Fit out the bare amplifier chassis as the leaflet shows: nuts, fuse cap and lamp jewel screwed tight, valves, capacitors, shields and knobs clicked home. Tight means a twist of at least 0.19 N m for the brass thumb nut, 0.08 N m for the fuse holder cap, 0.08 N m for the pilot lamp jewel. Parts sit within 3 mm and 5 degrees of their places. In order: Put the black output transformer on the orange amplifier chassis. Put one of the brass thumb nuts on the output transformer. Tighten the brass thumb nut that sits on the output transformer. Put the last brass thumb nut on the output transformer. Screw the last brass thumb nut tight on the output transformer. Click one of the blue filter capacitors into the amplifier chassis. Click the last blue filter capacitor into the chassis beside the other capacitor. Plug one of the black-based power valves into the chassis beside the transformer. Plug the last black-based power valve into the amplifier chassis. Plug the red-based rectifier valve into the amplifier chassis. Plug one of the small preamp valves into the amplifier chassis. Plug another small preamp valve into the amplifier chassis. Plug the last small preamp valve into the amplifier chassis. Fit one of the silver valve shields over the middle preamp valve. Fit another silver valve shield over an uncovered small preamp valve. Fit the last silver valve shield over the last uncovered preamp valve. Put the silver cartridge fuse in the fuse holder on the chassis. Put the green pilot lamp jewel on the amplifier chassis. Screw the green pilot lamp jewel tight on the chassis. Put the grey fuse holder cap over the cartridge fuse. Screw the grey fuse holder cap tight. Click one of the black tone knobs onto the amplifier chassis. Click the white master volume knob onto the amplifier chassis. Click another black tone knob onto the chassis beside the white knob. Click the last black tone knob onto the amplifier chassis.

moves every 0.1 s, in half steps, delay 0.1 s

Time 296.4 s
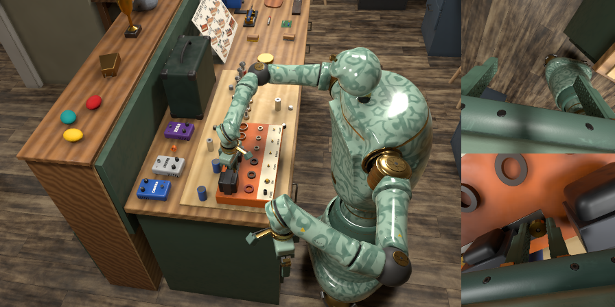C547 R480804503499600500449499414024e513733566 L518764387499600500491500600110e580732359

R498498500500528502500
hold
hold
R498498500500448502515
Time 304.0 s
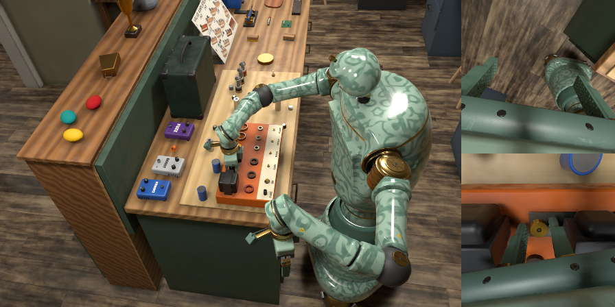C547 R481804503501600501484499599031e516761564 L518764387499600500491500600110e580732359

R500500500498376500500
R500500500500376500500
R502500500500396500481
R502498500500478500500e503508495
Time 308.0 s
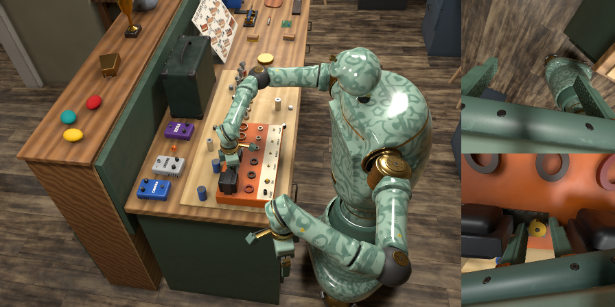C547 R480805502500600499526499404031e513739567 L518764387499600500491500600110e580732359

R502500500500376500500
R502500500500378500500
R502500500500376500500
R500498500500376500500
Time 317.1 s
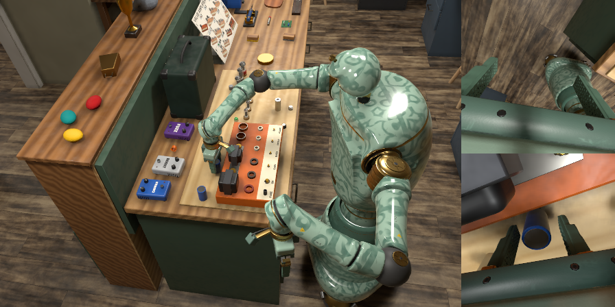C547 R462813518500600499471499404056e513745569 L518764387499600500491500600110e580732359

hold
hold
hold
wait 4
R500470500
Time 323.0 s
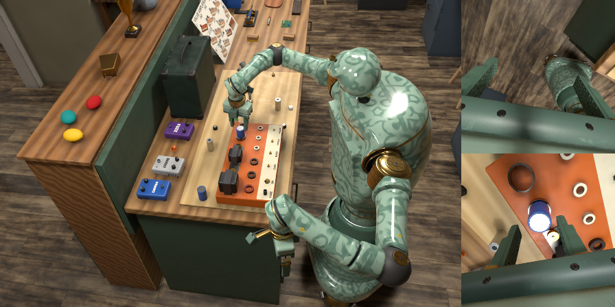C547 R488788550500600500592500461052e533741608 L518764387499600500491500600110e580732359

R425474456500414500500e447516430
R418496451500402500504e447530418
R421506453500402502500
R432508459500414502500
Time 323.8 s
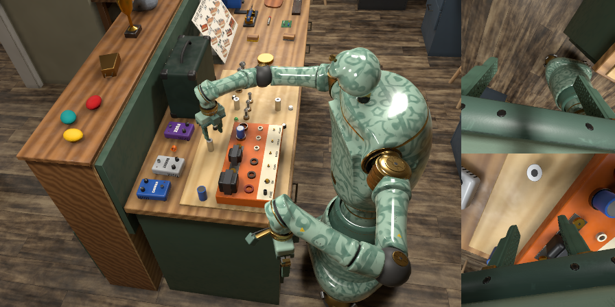C547 R464784535501600500580499560056e517747581 L518764387499600500491500600110e580732359

hold
hold
hold
B500500501
B503502510
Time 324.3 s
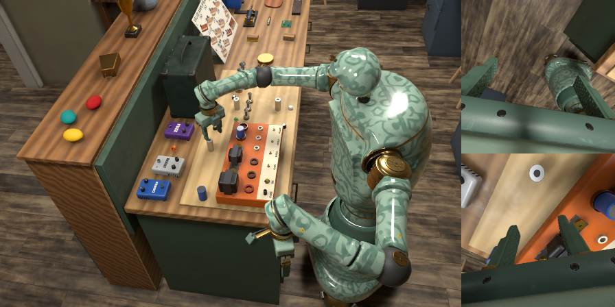C547 R463784535500600500579500561056e517747580 L518764387499600500491500600110e580732359

B508504526
B512507544
B515509556
B517510562
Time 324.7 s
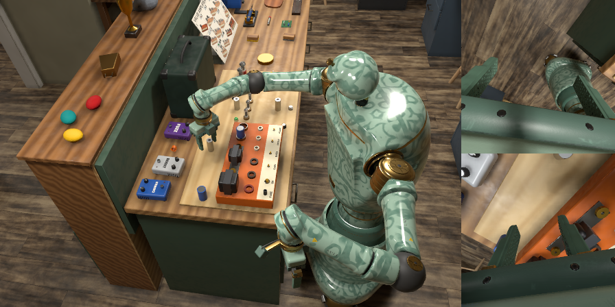C547 R457784518500600500573500568056e508747571 L525764376500600500482500598110e587732354

B517510561
B515509553
B511507540
B506503521
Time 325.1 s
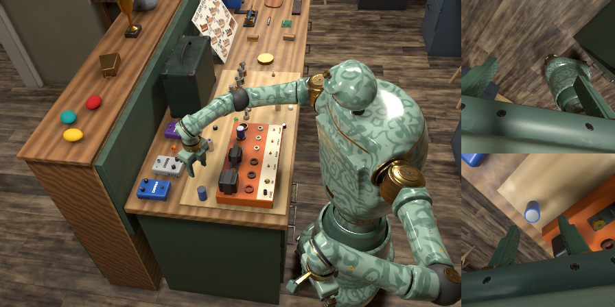C547 R449784487500600500561499579056e491747546 L540765357499600500466500594110e605732346

hold
hold
hold
hold
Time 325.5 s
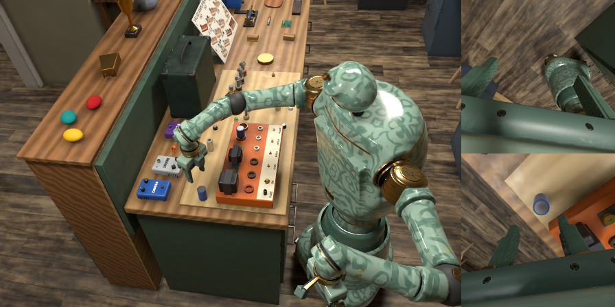C547 R449784483500600500560500580056e488747541 L542764356499600500464500593110e609732345

hold
hold
hold
hold
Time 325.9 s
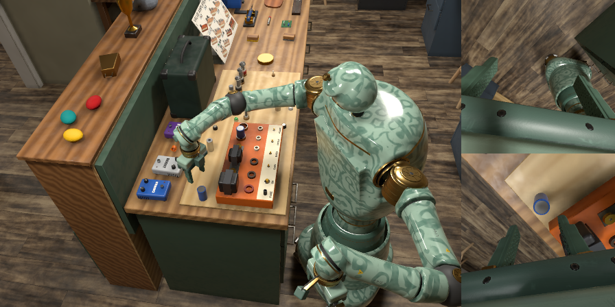C547 R449784483500600500560500580056e488747541 L542764355499600500464500593110e609732345

R502520500500486500500
R502542500500470500500
R502558500500460500500
R502562500500458500500
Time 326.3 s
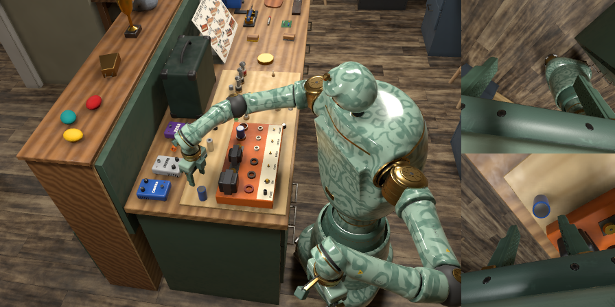C547 R449790483500600500548500588056e488751541 L542764355499600500464500593110e609732345

R502556498500466500500
R502542498500480500500
R500526500
R500514500
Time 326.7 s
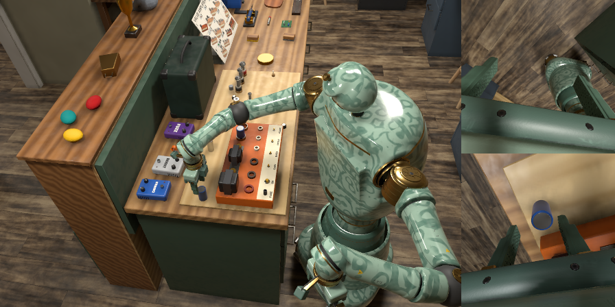C547 R449801483501600501528499596056e490759540 L542764355499600500464500593110e609732345

R500506500
hold
hold
hold
R506518505
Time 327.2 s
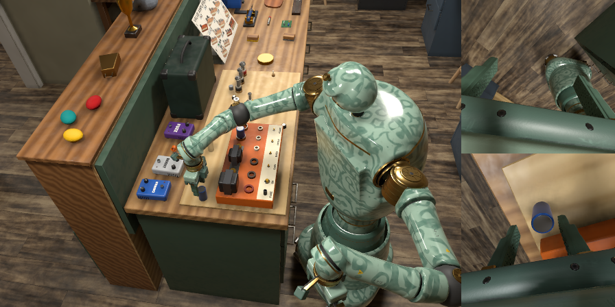C547 R449802483501600501529499596056e491761540 L542764355499600500464500593110e609732345

R511538509
R509546509
R504538504
R502526502
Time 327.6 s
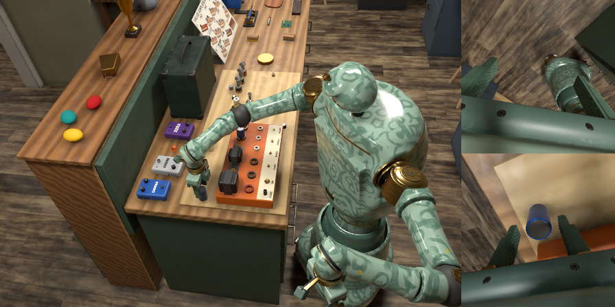C547 R450809484501600501529499596056e492765541 L542764355500600500464500593110e609732345

R502514500
hold
R500500500
R500498500500500502467
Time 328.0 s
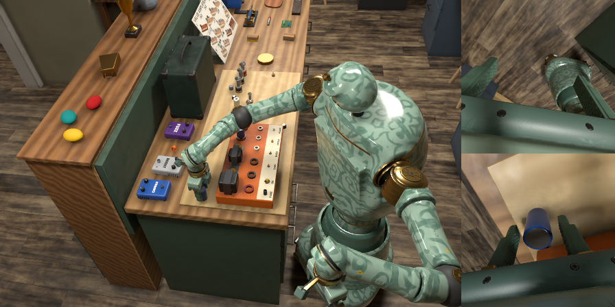C547 R451813484501600501529499596056e493767541 L542764355499600500464500593110e609732345

hold
hold
hold
hold
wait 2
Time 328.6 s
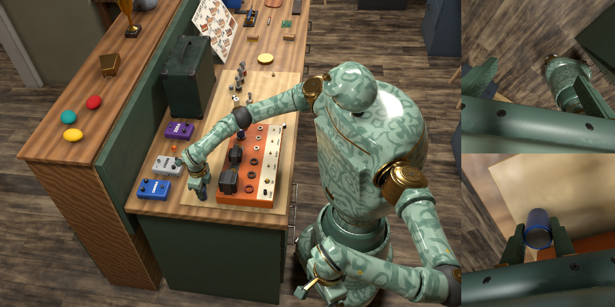C547 R450813484500600501529500596034e493767541 L542764355499600500464500593110e609732345

hold
R500470502
R500436502
R502404500
R506388497500498498500
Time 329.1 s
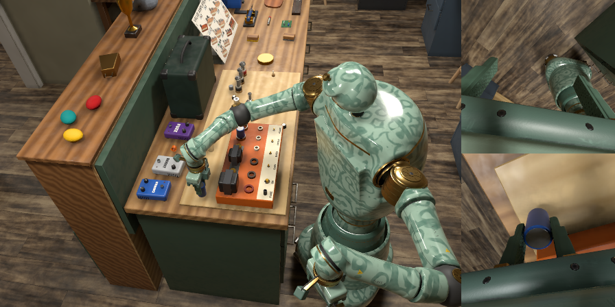C547 R450804484500600500529500596034e492764542 L542764355500600500464500593110e609732345

R508388497500496498500
R514398497500488498500
R539422494500462498500
R564444487500434500500
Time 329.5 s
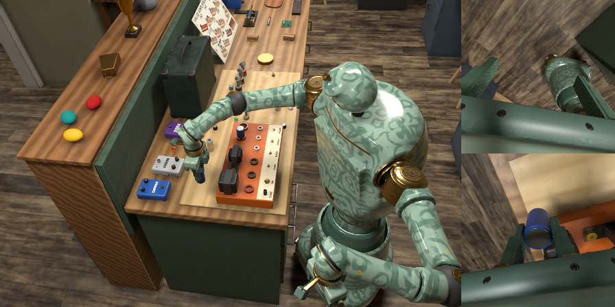C547 R453782484500600500522500598034e488749543 L542764355500600500464500593110e609732345

R578468484500420500500e500472518
R580486486500420498500e500478516
R567494491500434496500e499486508
R549498493500454498500e499490506
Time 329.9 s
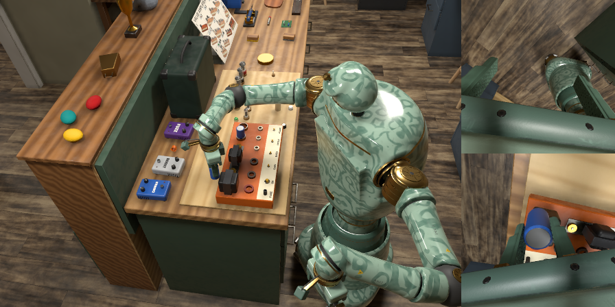C547 R468776481500600500467499595034e488743546 L542764355500600500464500593110e609732345

R525500495500476498500
R510500497
hold
hold
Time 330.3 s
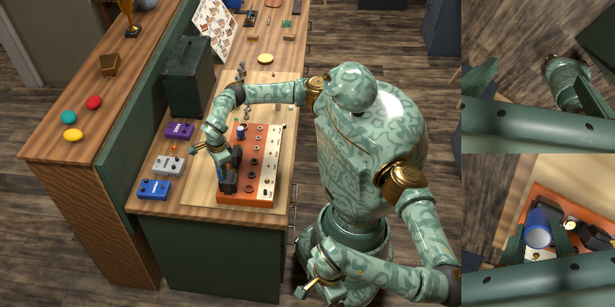C547 R473776480501600501453500588034e488742547 L542764355499600500464500593110e609732345

B500499499
B498495492
B495487478
B491477462
B487469447
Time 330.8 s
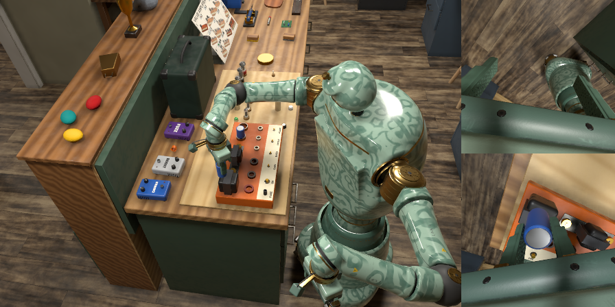C547 R473776486501600501456499590034e490742553 L538765359499600500467500594110e605732348

B483463437
B481459431
B481457428
B482459430
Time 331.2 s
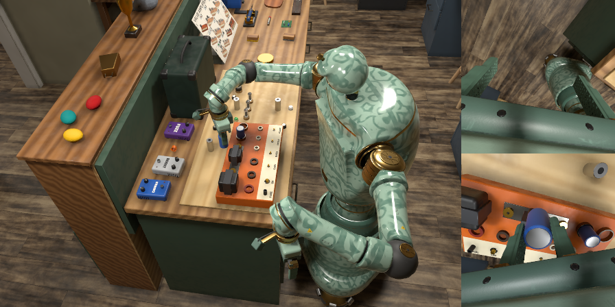C547 R475776526501600501472500596034e504742588 L518765390500600500484500599110e582732367

B484463437
B486468447
B490476460
B494485476
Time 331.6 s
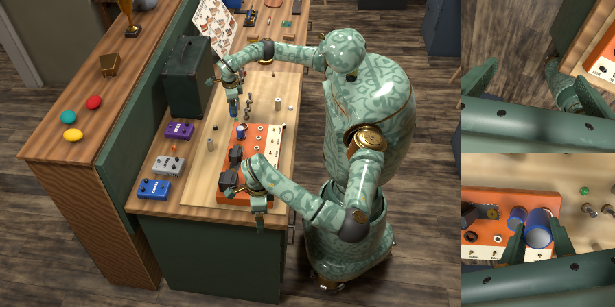C547 R486776568501600500491500600034e526742623 L503764426500600500502500600110e562732391

hold
hold
hold
hold
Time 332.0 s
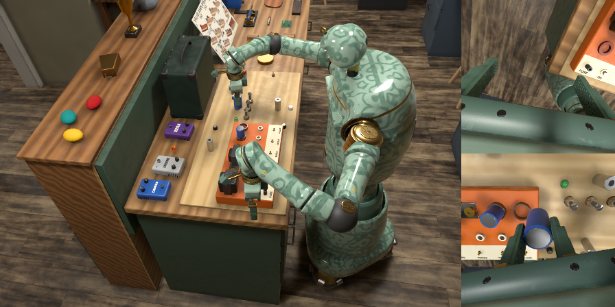C547 R490776576501600500495500600034e532742631 L501764434499600500506500600110e558732397

hold
hold
hold
R504476492500490500500
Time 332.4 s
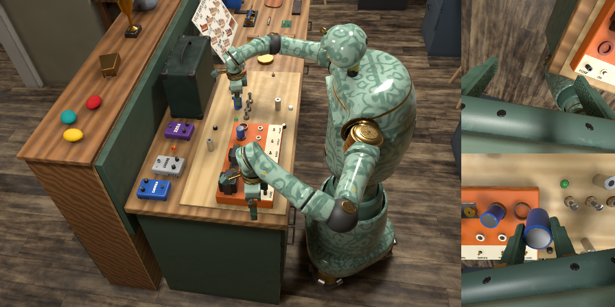C547 R490776577501600500495500600034e532742630 L501764434499600500506500600110e558732397

R507456483500474500500e492464490
R514464466501450502500e490470482
R520490453501430502500e489488479
R518524458500438500500e490518482
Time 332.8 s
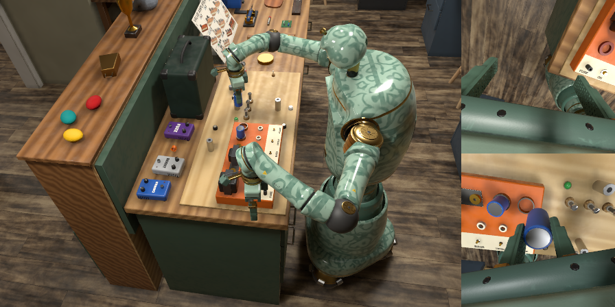C547 R491771573500600501476499597034e530737628 L501764434499600500506500600110e558732397

R511554475498460501500e494548489
R503580491498482501500
R499590498
R501576502500500500500
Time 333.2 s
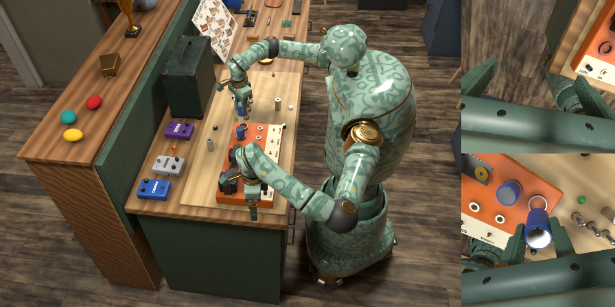C547 R493781567500600500446500584034e529746625 L501764434499600500506500600110e558732397

R503554501
R503532501
R502516499
hold
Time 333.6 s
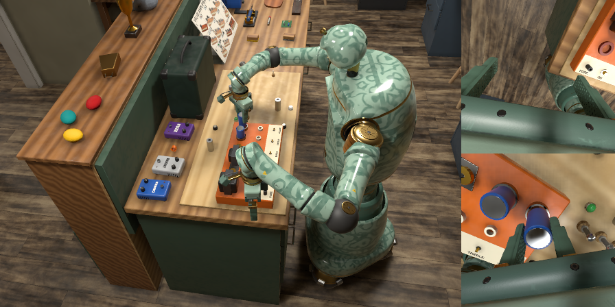C547 R493794567500600500445500584034e531756625 L501764434499600500506500600110e558732397

hold
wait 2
R501498502
R501498504
hold
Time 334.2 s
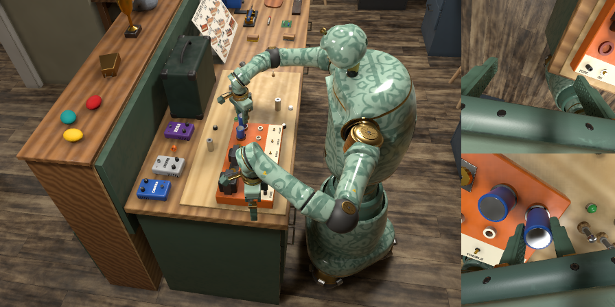C547 R493794567500600500446500584034e531756625 L501764434499600500506500600110e558732397

hold
hold
R502502499
R504502499
R504502499
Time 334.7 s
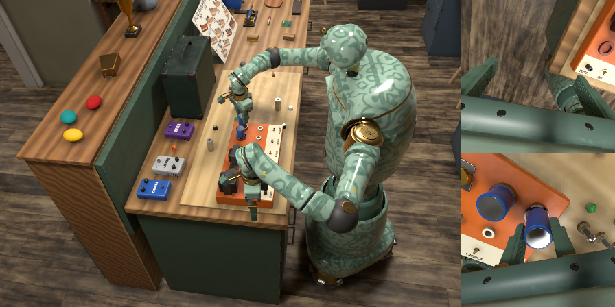C547 R493795567500600500446500584034e531756626 L501764434499600500506500600110e558732397

R502504499
R502506499
R502506499
R502510499
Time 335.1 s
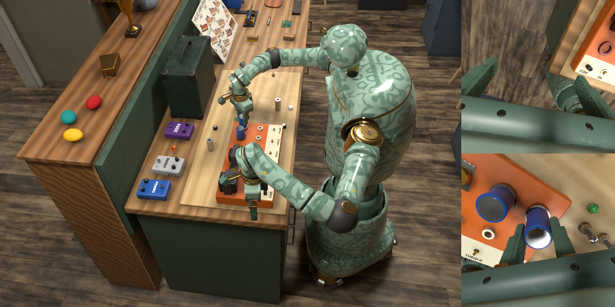C547 R494796567500600500446500584034e531757625 L501764434499600500506500600110e558732397

R503514501
R503516501
R503516501
R503518501
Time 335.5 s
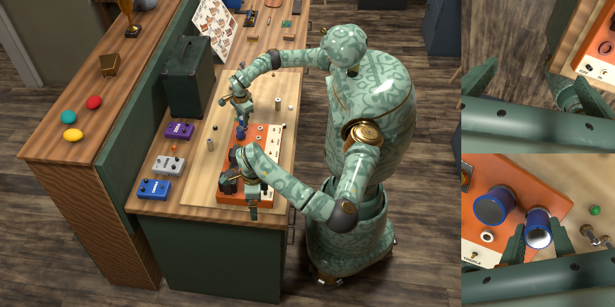C547 R493798567499600500446499584034e532759625 L501764434499600500506500600110e558732397

R503522501
hold
hold
R503510503
R503504503
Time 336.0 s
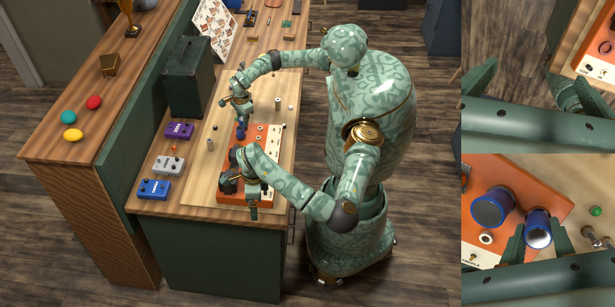C547 R493799567499600500446499584034e532760625 L501764434499600500506500600110e558732397

R503500503
R503496501
hold
hold
R503496503500500500518
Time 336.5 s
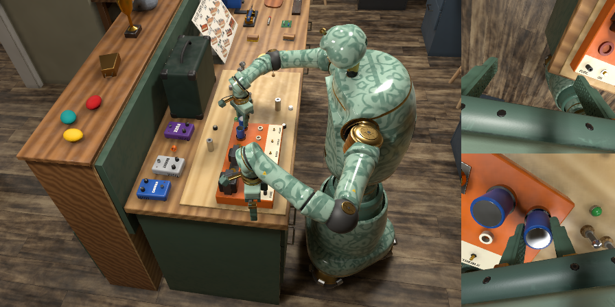C547 R493799567499600500446500584034e532760625 L501764434499600500506500600110e558732397

hold
R503496501
hold
R502494499
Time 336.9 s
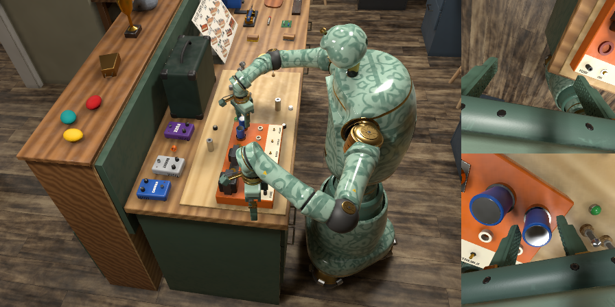C547 R494798567499600500446500584052e532759626 L501764434499600500506500600110e558732397

R502466499
R503436503
R501418516500502500500
R500420538502504499500
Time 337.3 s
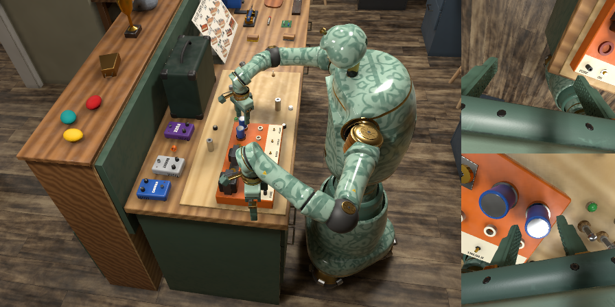C547 R494792567499600500446500584052e531754626 L501764434499600500506500600110e558732397

R497440573499508498500e524460545
R495464605499512498500e542484562
R493490623500514500500
R492504627502516499500
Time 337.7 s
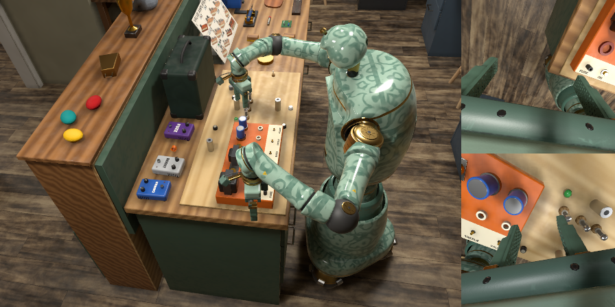C547 R493779581500600500450500587052e535745635 L501764434499600500506500600110e558732397

R492512625502516499500
R492512625502516499500
R494512627502516499500
R498512625500514500500
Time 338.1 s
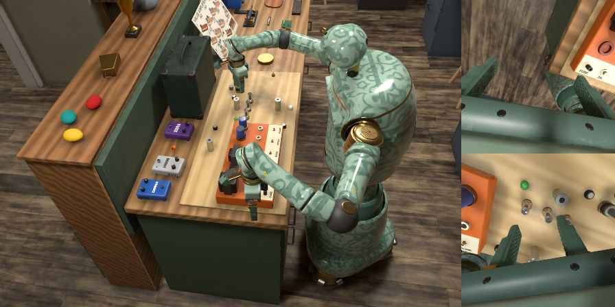C547 R491781608500600500461500592052e547747648 L501764434499600500506500600110e558732397

R498512625500514500500
R496512626502516499500
R497520617502514499500
R498530602503512501500
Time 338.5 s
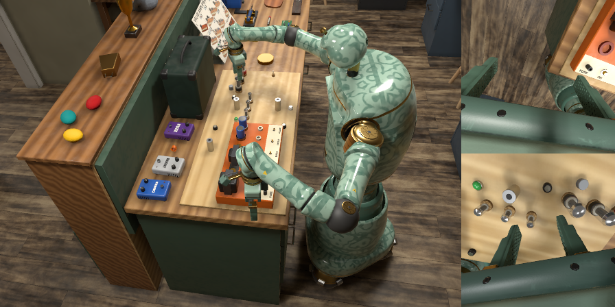C547 R491783634501600500471500596052e556748654 L501764434499600500506500600110e558732397

R500540568503508501500
R499540534
R498530511
R498516501
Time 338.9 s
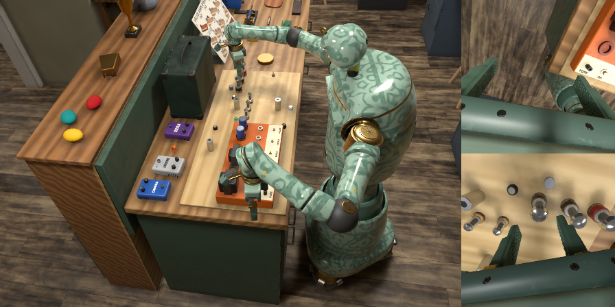C547 R491791650501600500477500597052e560752655 L501764434499600500506500600110e558732397

R499506498
R499502498500502500500
hold
hold
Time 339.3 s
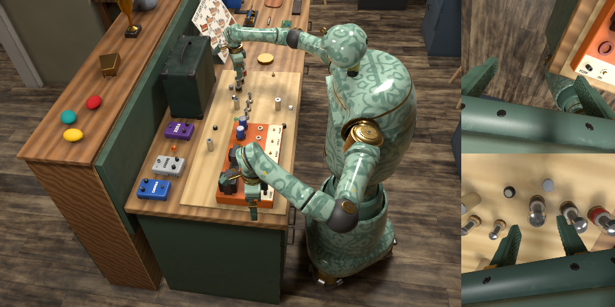C547 R490793650501600501477499597052e560753655 L501764434499600500506500600110e558732397

R501518497
R501538496
R501552497
R500554500
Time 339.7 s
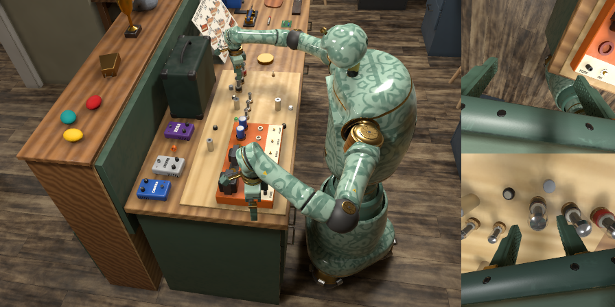C547 R490797650501600501478499597052e560755655 L501764434499600500506500600110e558732397

R500548500
R502538499
R502522499501500502500
R500510500
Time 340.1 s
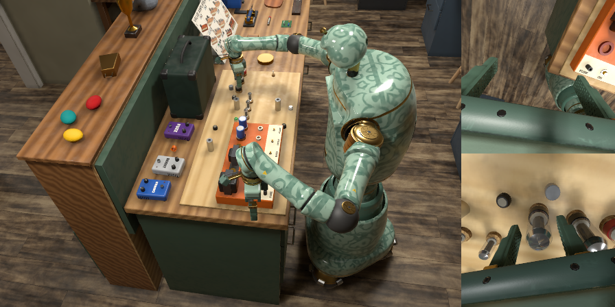C547 R490807650501600501478499597052e561760654 L501764434499600500506500600110e558732397

hold
hold
R502500499498500501467
hold
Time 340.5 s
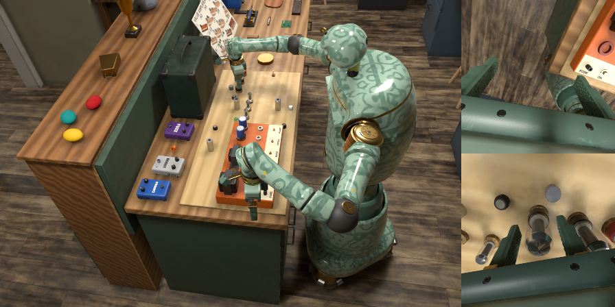C547 R490809650500600501478499597052e561760654 L501764434499600500506500600110e558732397

hold
hold
hold
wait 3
R501468497
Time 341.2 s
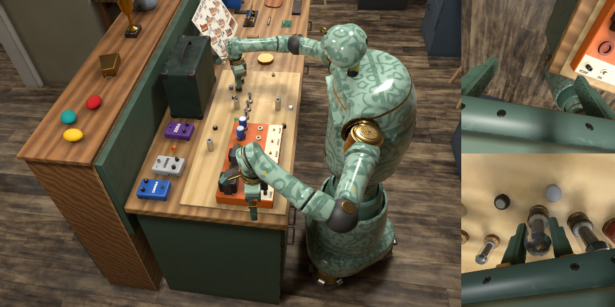C547 R490809650500600500478500597031e561760654 L501764434499600500506500600110e558732397

R501438489500498500500
R504422456500496500500
R506426424502496499500
R508436398501494497500
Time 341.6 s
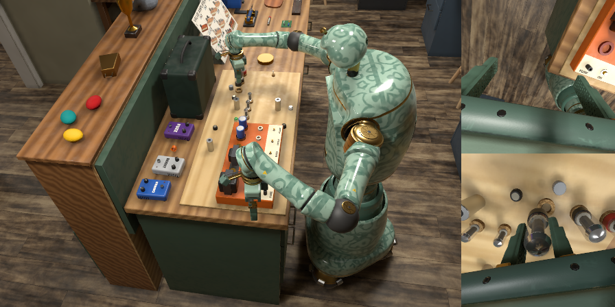C547 R490797644499600501476499597031e561756655 L501764434499600500506500600110e558732397

R510448387499492498500
R512456378497492499500
R511460376497492499500
R509462377499492498500
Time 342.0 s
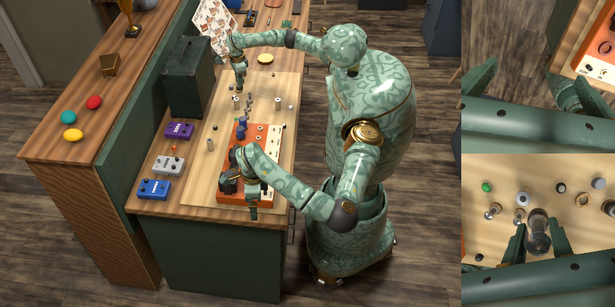C547 R492786620500600501471499596031e555751653 L501764434499600500506500600110e558732397

R508462375500492500500
R508464375500492500500
R510468372498492501500
R510476374498492501500
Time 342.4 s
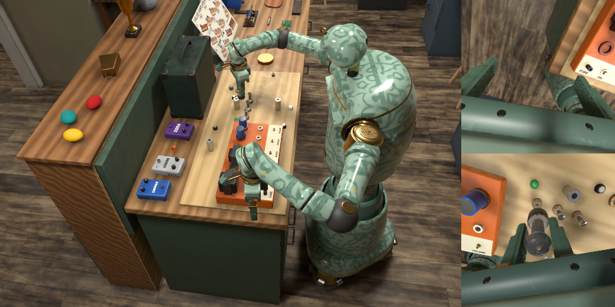C547 R494779594500600502466498594031e543745644 L501764434499600500506500600110e558732397

R512482373500490500500e442486429
R510490374499490498500
R508496368497492499500
R505498372498492501500
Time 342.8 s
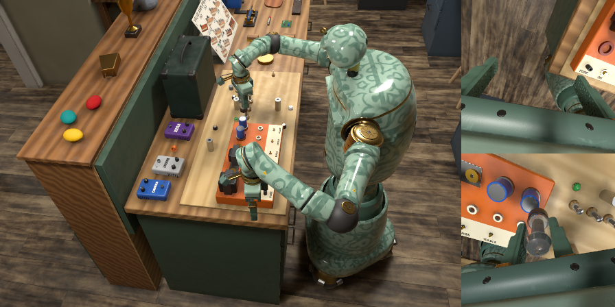C547 R496776568501600501459499591031e531741629 L501764434499600500506500600110e558732397

R507498371499492503500
R508498373499492503500
R508500373498492501500e473502389
R509502370498490501500
